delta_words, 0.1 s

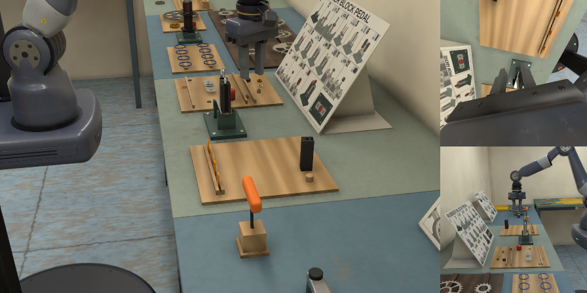R 63 420 1135, 0 100 0, -79 0 -61, 32. Base. Camera 1456, -1 47 88, 100 2 0

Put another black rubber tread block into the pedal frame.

R right 18 down 5 near 19 ccw 8 B500500500
